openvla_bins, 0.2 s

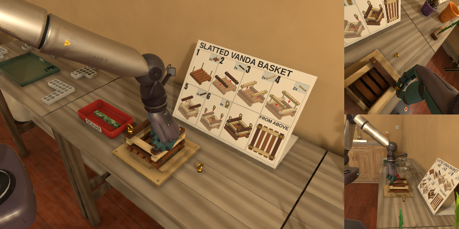R -43 81 805, -41 60 69, 78 62 -7, 4, tips 15 35 124, 23 55 125, 6 54 126, -10 42 56, -22 42 51. Base. Camera 672, -1 -79 -61

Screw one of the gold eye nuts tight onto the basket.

128 129 127 130 197 181 0 128 128 128 128 128 128 128 128 128 128 128 128 128 128 128 128 128 128
